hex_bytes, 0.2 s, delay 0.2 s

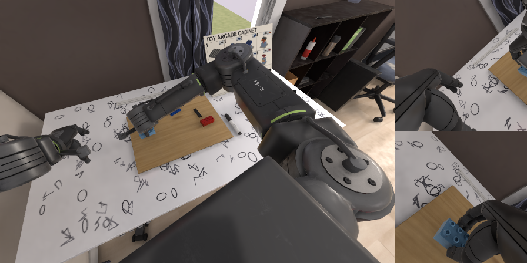R -216 504 356, 0 100 0, -48 0 88, 25, tips 13 20 104, 19 58 105, 6 58 105, -8 34 48, -18 34 44. L -334 380 216, -6 99 16, 39 17 -90, 81, tips 12 8 104, 20 -86 105, 5 -87 105, -9 -34 55, -18 -33 50. Base. Head -33 55. Camera 1284, 0 82 58, 100 0 0

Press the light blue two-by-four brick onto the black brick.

5B77C77D98108137EFDE88008008008008008008008008008008008008008008008058007FF800800800000800800800800800800800800800800800800800800800800800800800800
